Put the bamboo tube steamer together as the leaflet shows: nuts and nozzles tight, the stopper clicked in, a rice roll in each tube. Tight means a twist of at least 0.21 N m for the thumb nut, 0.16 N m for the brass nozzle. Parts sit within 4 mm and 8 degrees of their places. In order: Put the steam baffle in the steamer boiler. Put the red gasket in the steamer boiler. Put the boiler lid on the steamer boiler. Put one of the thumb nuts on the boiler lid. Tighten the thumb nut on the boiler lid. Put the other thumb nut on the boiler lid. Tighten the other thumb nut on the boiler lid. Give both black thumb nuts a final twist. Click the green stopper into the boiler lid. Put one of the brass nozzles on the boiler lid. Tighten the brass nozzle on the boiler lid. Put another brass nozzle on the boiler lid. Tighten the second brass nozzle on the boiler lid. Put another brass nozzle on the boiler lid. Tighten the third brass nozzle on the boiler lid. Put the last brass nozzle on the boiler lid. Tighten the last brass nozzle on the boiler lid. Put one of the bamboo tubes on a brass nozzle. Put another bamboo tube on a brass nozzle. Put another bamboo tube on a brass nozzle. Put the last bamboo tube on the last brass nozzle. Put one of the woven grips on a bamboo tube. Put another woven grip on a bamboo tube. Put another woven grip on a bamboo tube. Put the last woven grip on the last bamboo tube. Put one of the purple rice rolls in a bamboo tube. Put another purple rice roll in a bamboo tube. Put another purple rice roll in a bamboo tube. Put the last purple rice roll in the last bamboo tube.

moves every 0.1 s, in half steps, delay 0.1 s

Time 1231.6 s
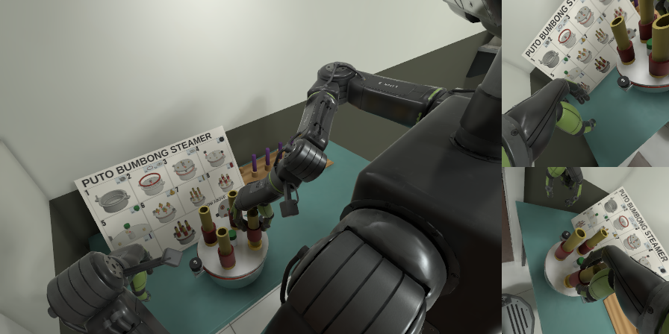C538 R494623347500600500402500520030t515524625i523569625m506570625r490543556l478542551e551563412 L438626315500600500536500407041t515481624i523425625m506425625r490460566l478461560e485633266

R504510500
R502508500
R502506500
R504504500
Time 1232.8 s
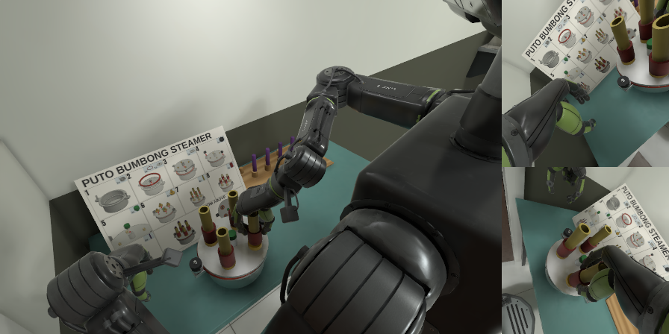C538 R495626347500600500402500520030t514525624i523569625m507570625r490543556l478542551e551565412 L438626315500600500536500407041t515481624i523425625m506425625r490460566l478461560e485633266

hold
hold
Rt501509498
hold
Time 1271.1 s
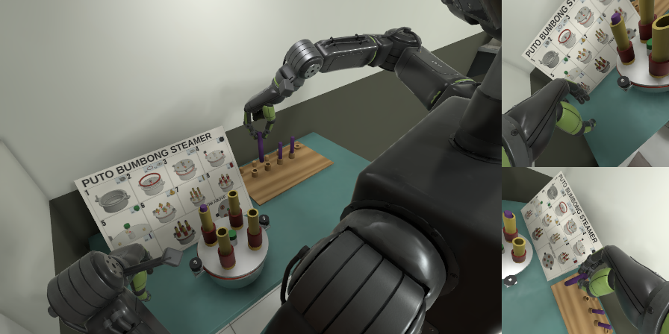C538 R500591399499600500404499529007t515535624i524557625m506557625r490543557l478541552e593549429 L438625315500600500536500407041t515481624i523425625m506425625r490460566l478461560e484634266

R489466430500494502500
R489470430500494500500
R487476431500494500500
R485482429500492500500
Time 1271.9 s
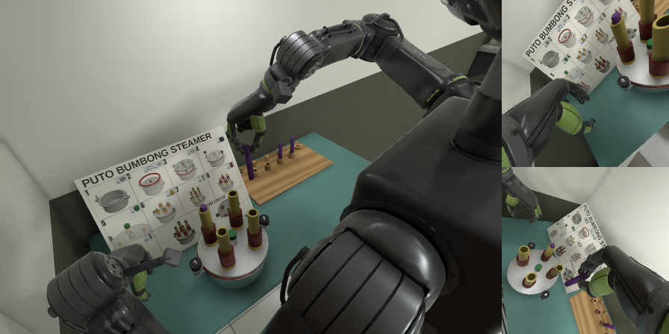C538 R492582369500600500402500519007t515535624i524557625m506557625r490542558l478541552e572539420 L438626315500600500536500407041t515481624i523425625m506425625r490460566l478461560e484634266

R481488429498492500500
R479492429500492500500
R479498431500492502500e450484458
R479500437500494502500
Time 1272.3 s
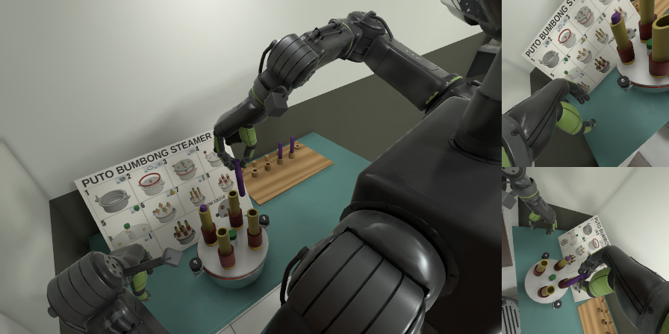C538 R487580353499600500401499513007t515535624i524557625m506557625r490542558l478541552e560536412 L438625315500600500536500407041t515481624i523425625m506425625r490460566l478461560e484634266

R477502441500496500500
R475504443500496500500
R478504449500496502500e464492460
R482504459498496502500e478480463
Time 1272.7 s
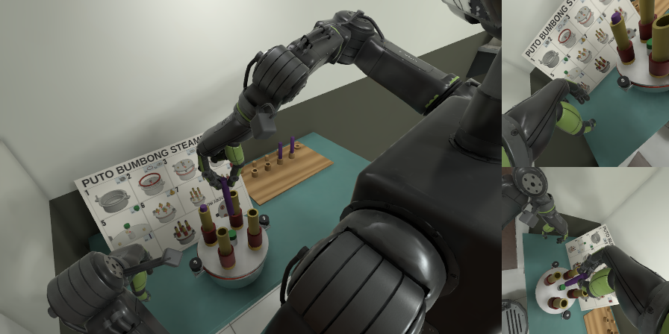C538 R481581340499600500400499510007t515535624i524557625m506557625r490542558l478541552e550534403 L438626315500600500536500407041t515481624i523425625m506425625r490460566l478461560e484633266

R491504470
R495506482500498500500e491492480
R500510492
R502510498
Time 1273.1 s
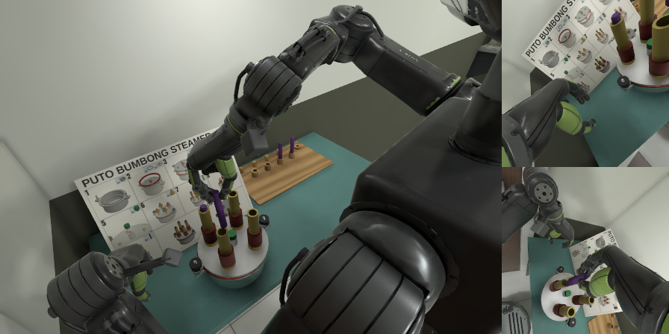C538 R478583335499600500400499508007t515535624i524557625m506557625r490542558l478541552e547531397 L438626315500600500536500407041t515481624i523425625m506425625r490460566l478461560e484634266

R502510500
R502508500
R502504500
hold
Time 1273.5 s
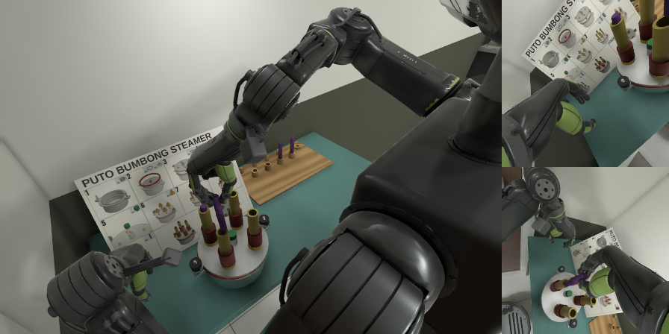C538 R478586335499600499400499508007t515535624i524557625m506557625r490542558l478541552e546532397 L438625315500600500536500407041t515481624i523425625m506425625r490460566l478461560e484634266

hold
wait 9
R504498500500500502500
R504500500
R504500500500500504500
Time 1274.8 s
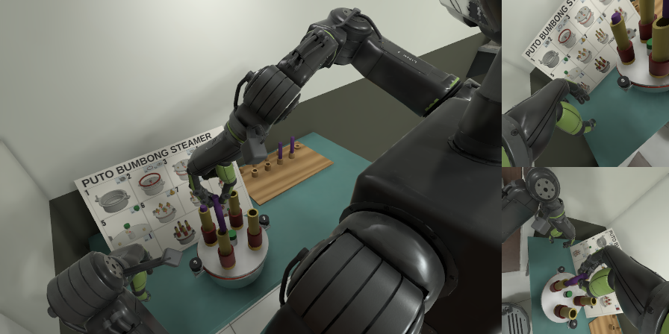C538 R478586335499600499400499508007t515535624i524557625m506557625r490542558l478541552e546532397 L438626315500600500536500407041t515481624i523425625m506425625r490460566l478461560e484634266

R504500498
hold
R502500500500500502500
hold
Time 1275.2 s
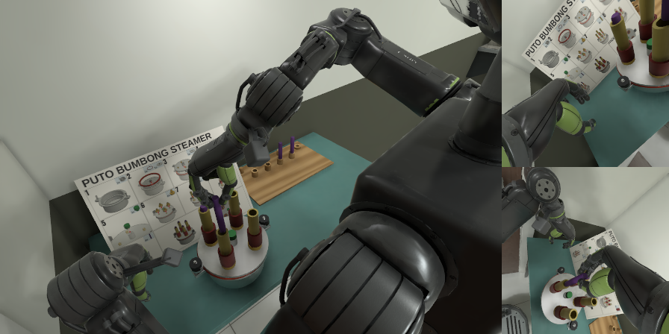C538 R478586334497600499400497508007t515535624i524557625m506557625r490542558l478541552e547532397 L438626315500600500536500407041t515481624i523425625m506425625r490460566l478461560e484634266

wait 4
Rt500504499i499497499
hold
hold
hold
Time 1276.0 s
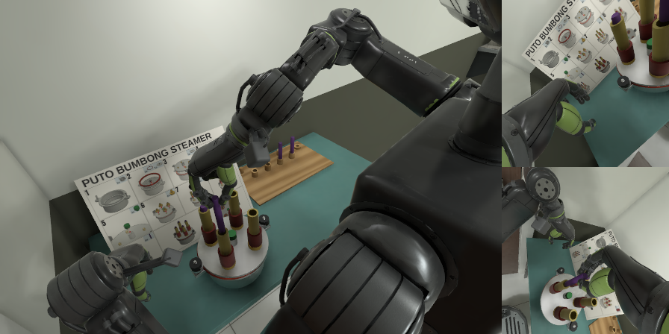C538 R478586334496600499400496508007t515535624i524557625m506557625r490542558l478541552e547533398 L438626315500600500536500407041t515481624i523425625m506425625r490460566l478461560e484634266

R504498498
hold
R502498498
R502500498
hold
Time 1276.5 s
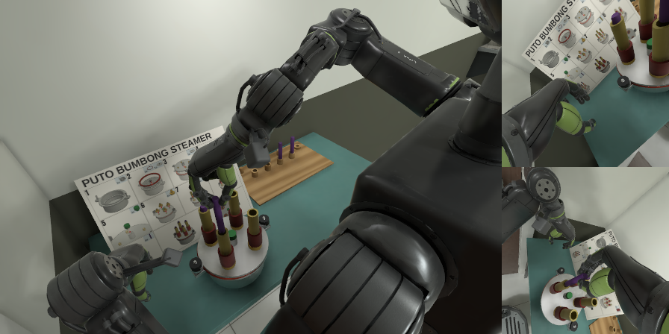C538 R478586334496600499400496508007t515535624i524556625m506557625r490542558l478541552e546533397 L438626315500600500536500407041t515481624i523425625m506425625r490460566l478461560e484634266

R504500500
R504500500
R504500500
R504500500
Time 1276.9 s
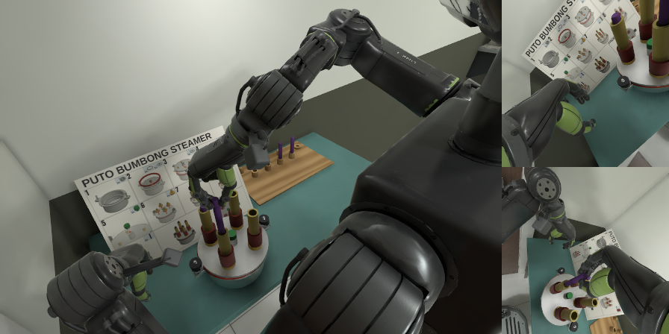C538 R478587334496600499400496508007t515535624i524556625m506557625r490542558l478541552e546533397 L438626315500600500536500407041t515481624i523425625m506425625r490460566l478461560e484634266

R504502500
hold
R502500500
R504500500
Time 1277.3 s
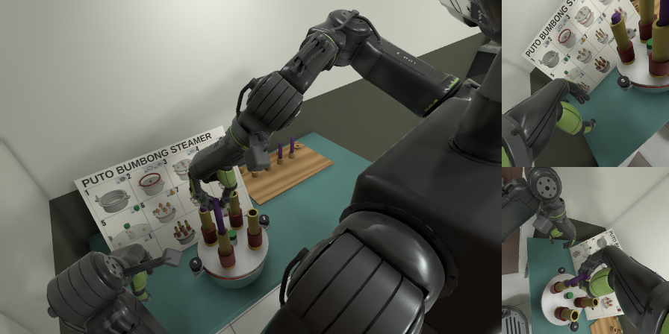C538 R478588334496600499400496508007t515535624i524556625m506557625r490542558l478541552e546533397 L438626315500600500536500407041t515481624i523425625m506425625r490460566l478461560e484634266

R504502500
R504504500
R502504500
R502504500
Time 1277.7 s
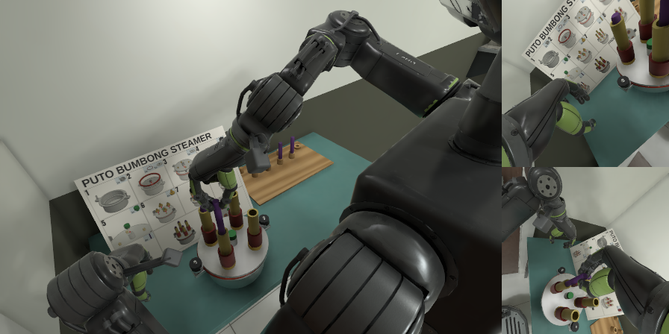C538 R478588334496600499400496508007t515535624i524556625m506557625r490542558l478541552e546533397 L438626315500600500536500407041t515481624i523425625m506425625r490460566l478461560e484634266

R502506500
R504508500
R504508500
R504508500
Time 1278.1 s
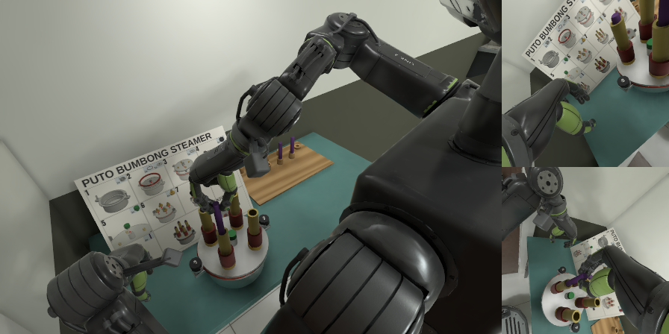C538 R478590334496600499400497508007t515535624i524556625m506557625r490542558l478541552e545534397 L438626315500600500536500407041t515481624i523425625m506425625r490460566l478461560e484634266

R504508500
R504508500
R504510500
R504510500
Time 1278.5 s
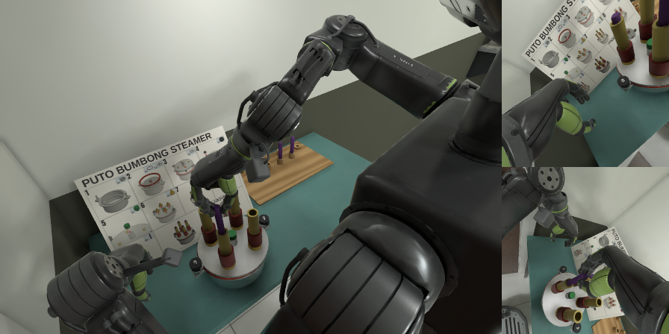C538 R478592334496600500400496508007t515535624i524556625m506557625r490542558l478541552e545536398 L438626315500600500536500407041t515481624i523425625m506425625r490460566l478461560e484634266

R504510500
R504508500
R504508500
R504508500
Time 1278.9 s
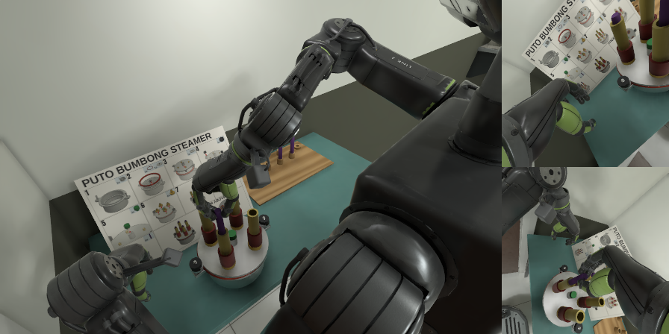C538 R478595334496600499400496508007t515535624i524556625m506557625r490542558l478541552e545537398 L438626315500600500536500407041t515481624i523425625m506425625r490460566l478461560e484634266

R504510500
R504510500
R502510500
R502508500
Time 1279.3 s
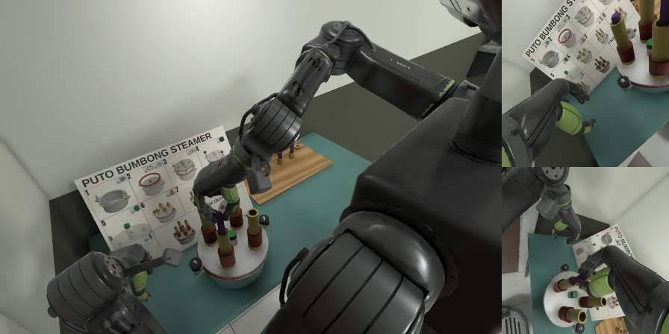C538 R478598334496600499400496508007t515535624i524556625m506557625r490542558l478541552e544538398 L438626315500600500536500407041t515481624i523425625m506425625r490460566l478461560e484634266

R504508500e494520504
R504510500
R502510502e494524504
R502510500
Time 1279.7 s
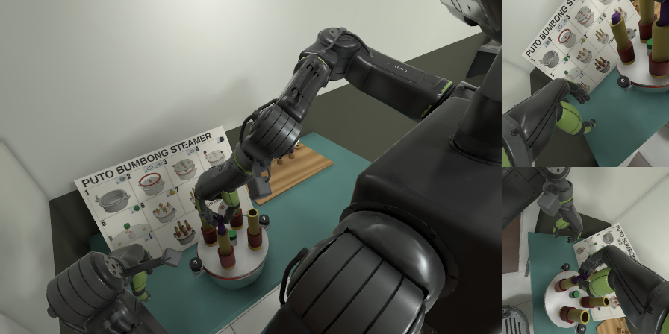C538 R478600334496600499400496508007t515535624i524556625m506557625r490542558l478541552e543541399 L438625315500600500536500407041t515481624i523425625m506425625r490460566l478461560e484634266

R504510500
R504510500
R504508500
R504508500e494518502
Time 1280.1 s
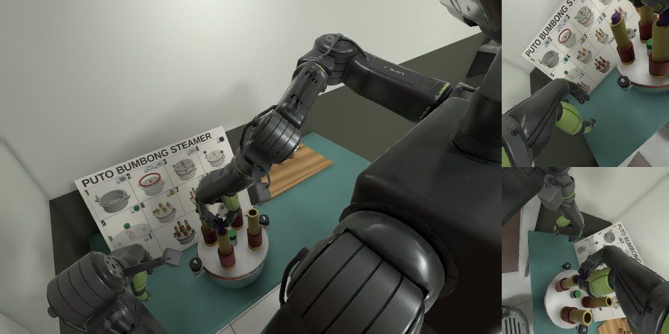C538 R478603334496600499400496508007t515535624i524556625m506557625r490542558l478541552e543544399 L438626315500600500536500407041t515481624i523425625m506425625r490460566l478461560e484634266

R504510500
R504510498e494528502
R504510498
R502506500
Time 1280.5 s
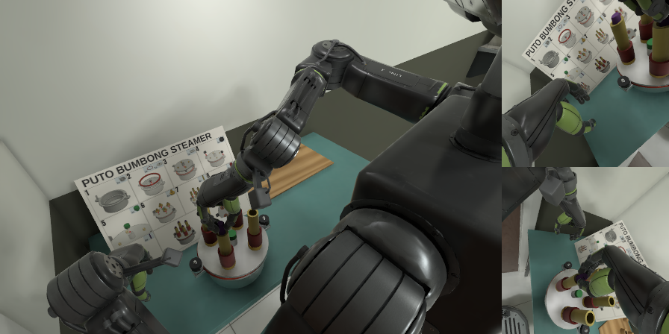C538 R478605334496600499400496508007t515535624i524556625m506557625r490542558l478541552e542548400 L438626315500600500536500407041t515481624i523425625m506425625r490460566l478461560e485633266

R502504500
R502504500
hold
R502500500
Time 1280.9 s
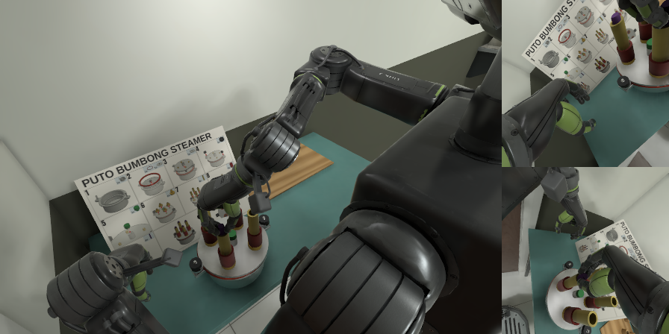C538 R478607334496600500400497508007t515535624i524556625m506557625r490542558l478541552e541550400 L438625315500600500536500407041t515481624i523425625m506425625r490460566l478461560e484634266

R504500500
hold
hold
hold
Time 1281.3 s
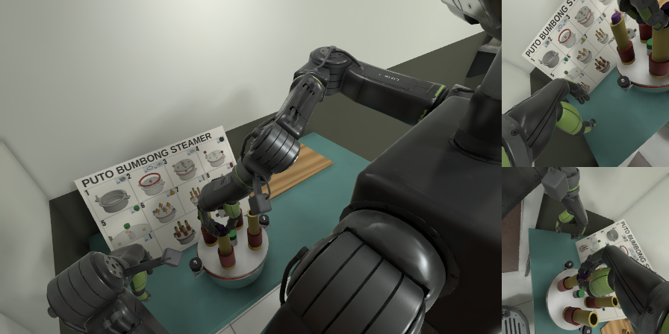C538 R478607334496600499400496508007t515535624i524556625m506557625r490542558l478541552e541550400 L438626315500600500536500407041t515481624i523425625m506425625r490460566l478461560e484634266

Rt500502500i500498500m500499500
Rt500499500i500499500m500499500
Rt500498500i500502500m500502500
Rt500496500i500505500m500505500
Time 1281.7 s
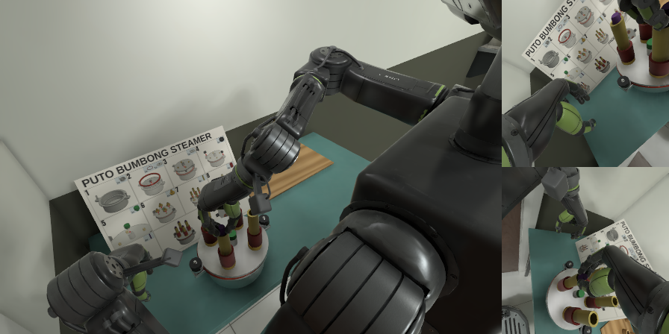C538 R478607334496600499400496508008t515533624i524556625m506557625r490542558l478541552e541550400 L438626315500600500536500407041t515481624i523425625m506425625r490460566l478461560e484634266

Rt500491500i501511500m500512500r500500502l500500502
Ri500511500r500498503l500499504
Rr500497504
Rr500498504l501498503
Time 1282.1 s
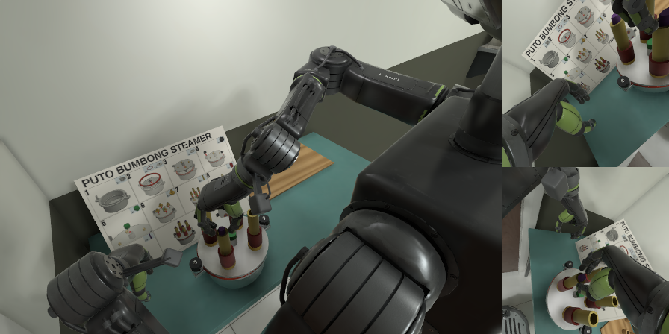C538 R478607334496600499400496508028t515525624i524567625m506568625r490541560l478541555e541550400 L438626315500600500536500407041t515481624i523425625m506425625r490460566l478461560e484634266

Rr500500502l501499503
Rr500500502l501499503
Rr500500502l500500502
Rr500500502
Rl500500501
Rr500501501
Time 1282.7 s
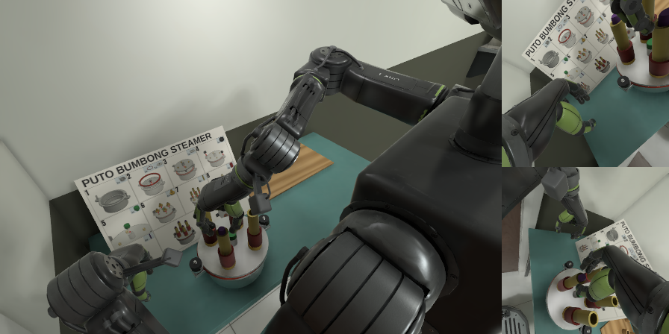C538 R478607334496600499400496508030t515524624i524569625m506569625r490539565l479539559e541550400 L438626315500600500536500407041t515481624i523425625m506425625r490460566l478461560e484634266

hold
R502494500
R502488500
R504482500
R504478502
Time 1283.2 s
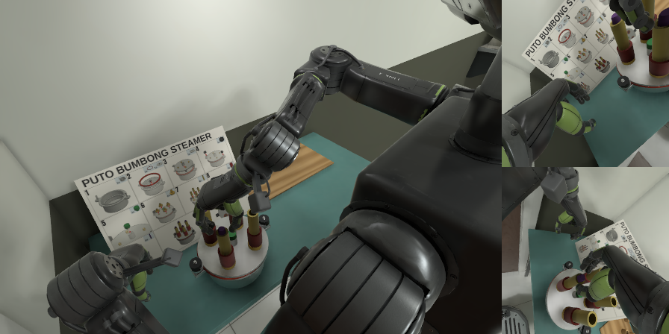C538 R478606334496600499400496508030t515524624i524569625m506570625r490540566l479539560e541550400 L438626315500600500536500407041t515481624i523425625m506425625r490460566l478461560e484634266

R504474502
R506470504
R511472520500502500500
R520478543500504500500
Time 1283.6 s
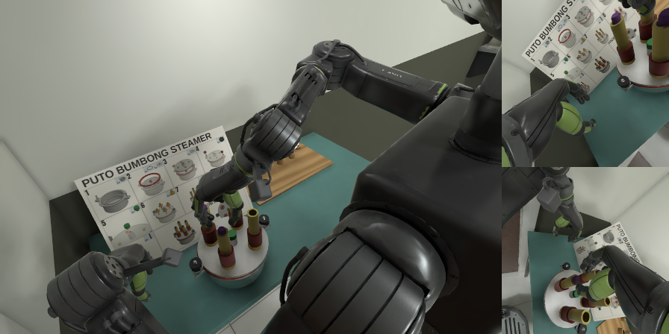C538 R479600335496600499400496508030t515524624i524569625m506570625r490540566l479539560e542547400 L438626315500600500536500407041t515481624i523425625m506425625r490460566l478461560e484634266

R527486563498506500500
R529494571498508498500
R530500575500508498500
R530500575500508498500
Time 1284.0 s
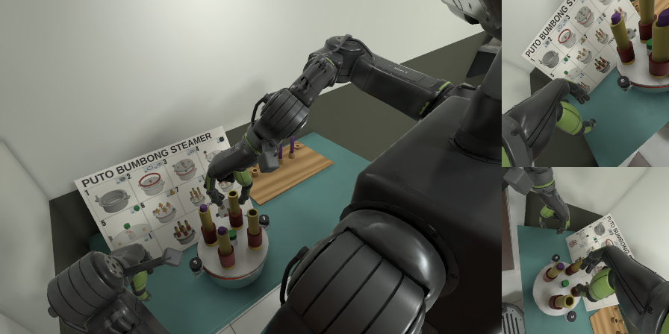C538 R484598348497600499401497513030t515524624i524569625m506570625r490540566l479539560e551547409 L438625315500600500536500407041t515481624i523425625m506425625r490460566l478461560e484634266

R530500575500508498500e558502541
R530502579500508498500
R530500581500508498500
R530498579500508498500
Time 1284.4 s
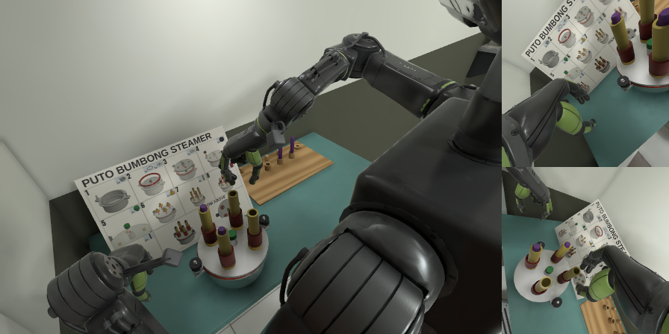C538 R489599365498600499402498519030t515524624i524569625m506570625r490540566l479539560e564548419 L438626315500600500536500407041t515481624i523425625m506425625r490460566l478461560e484634266

R532498579500508498500
R534502577500508498500e565504527
R534506577500508500500
R532512577502508500500
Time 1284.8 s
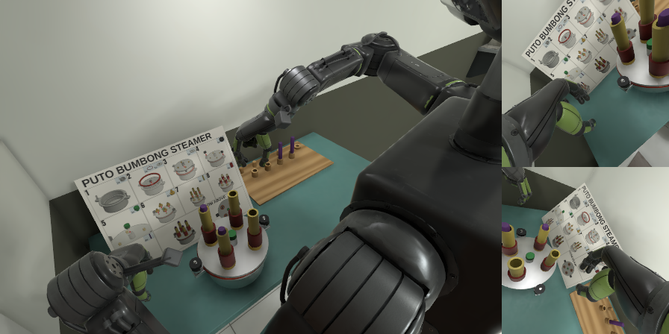C538 R496599382499600498403499525030t515524624i524569625m506570625r490540566l479539560e578550426 L438625315500600500536500407041t515481624i523425625m506425625r490460566l478461560e484634266

R530522575502506498500
R529524573500506500500
R531526573500508500500
R534526575500508500500e558516507
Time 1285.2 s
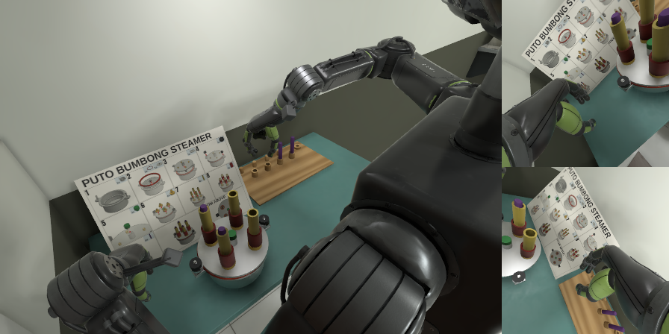C538 R502604398499600499405500530030t515524624i524569625m506570625r490540566l479539560e591554429 L438626315500600500536500407041t515481624i523425625m506425625r490460566l478461560e484634266

R534524577500506500500
R532522575500506500500
R531522573500508500500
R529524573500508500500
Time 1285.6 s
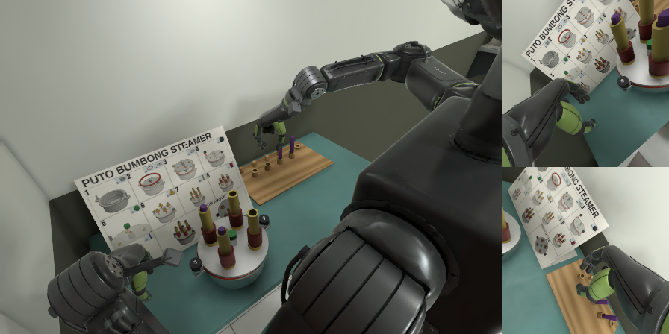C538 R509610415500600498406500534030t515524624i524569625m506570625r490540566l479539560e604558431 L438625315500600500536500407041t515481624i523425625m506425625r490460566l478461560e484634266

R531524573502508500500
R533524573502506502500e542508496
R533524573500506500500
R533522571500508500500
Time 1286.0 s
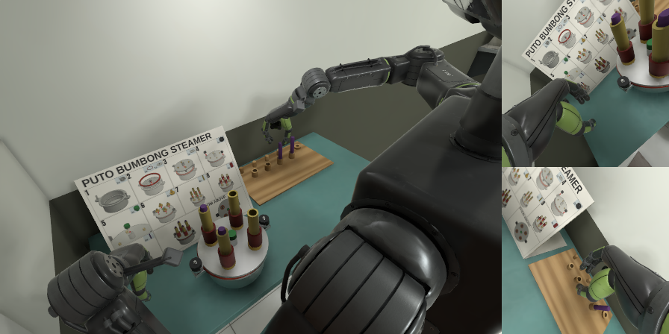C538 R515616431499600499408500539030t515524624i524569625m506570625r490540566l479539560e613561430 L438625315500600500536500407041t515481624i523425625m506425625r490460566l478461560e484633266

R529524571500508500500
R525524573500506500500
R517524567500504500500
R507524556
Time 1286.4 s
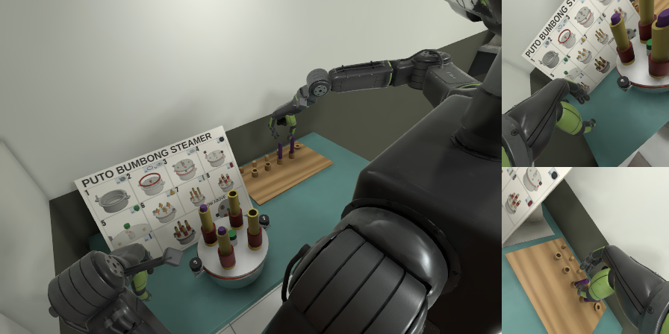C538 R521621447500600498410500544030t515524624i524569625m506570625r490540566l479539560e618564429 L438625315500600500536500407041t515481624i523425625m506425625r490460566l478461560e485633266

R498524544502502502500
R494526534
R495524524
R499518514
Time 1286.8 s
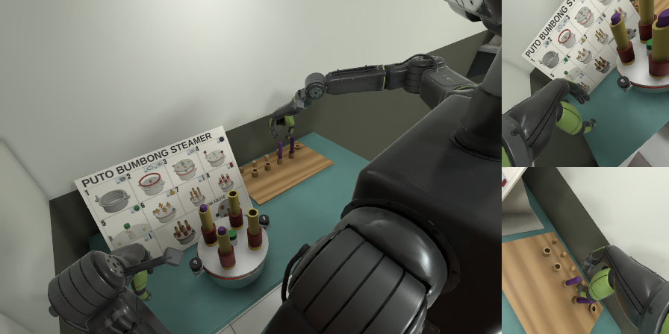C538 R520627456499600499411500545030t515524624i524569625m506570625r490540566l479539560e617567429 L438625315500600500536500407041t515481624i523425625m506425625r490460566l478461560e485633266

R500514506
R500514500
R500512498
R502508498
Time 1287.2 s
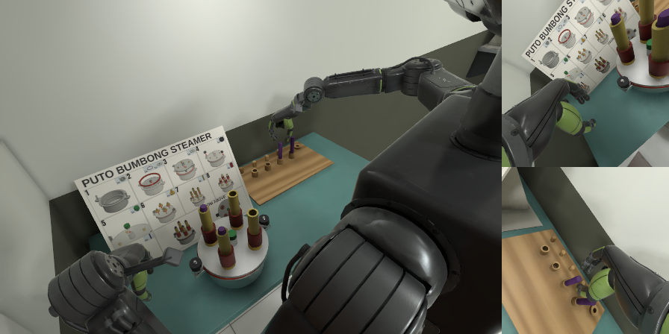C538 R520631457499600499411499545030t515524624i524569625m506570625r490540566l479539560e615568430 L438625315500600500536500407041t515481624i523425625m506425625r490460566l478461560e485633266

R500504498
hold
hold
hold
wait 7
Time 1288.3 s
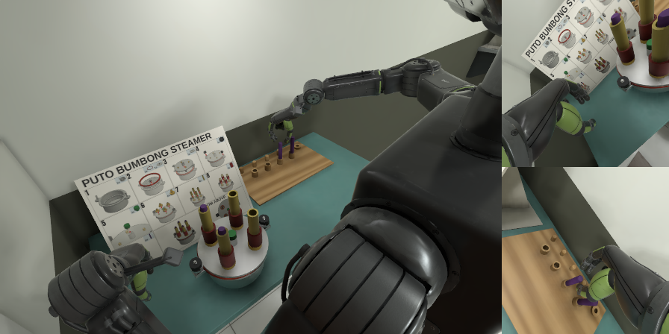C538 R520632457499600499411499545030t515524624i524569625m506570625r490540566l479539560e615569430 L438625315500600500536500407041t515481624i523425625m506425625r490460566l478461560e485633266

hold
R500502498
R500506498
R502510500e492498502
R502514500
R502514500
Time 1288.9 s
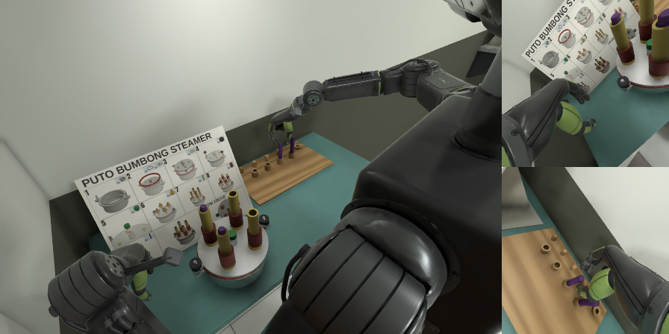C538 R520634458499600499411499545030t515524624i524569625m506570625r490540566l479539560e614569430 L438625315500600500536500407041t515481624i523425625m506425625r490460566l478461560e484634266

R502512500
R502510498
R502506498
hold
